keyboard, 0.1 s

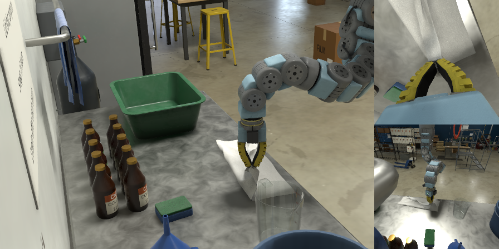R 149 698 1205, 0 100 0, 100 0 -8, 0. Base. Camera 783, -3 42 91, 100 7 0

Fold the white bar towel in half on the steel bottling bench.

> d7 f2 s1 e2 x1
